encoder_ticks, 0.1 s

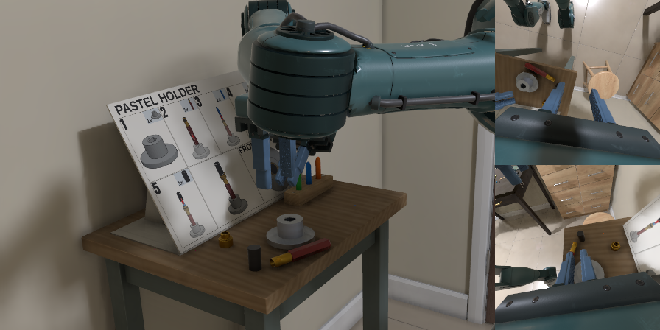R joints 67 36 -79 102 -83 46 -32, 448 27 126, 3 77 -63, 100 -7 -4, 13. L joints 98 58 -89 122 -82 94 -127, 378 221 204, 0 0 -100, 19 98 0, 48. Torso joints 386. Base. Camera 29 966 484, 44 -84 -31, -89 -45 -6
2806,2456,1150,3203,1108,2569,1684,13,3165,2708,1033,3434,1111,3121,604,48,386,0,0,2048

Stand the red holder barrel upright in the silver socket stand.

2856,2413,1110,3203,1040,2602,1813,15,3169,2740,1039,3460,1118,3129,599,48,386,0,0,2048
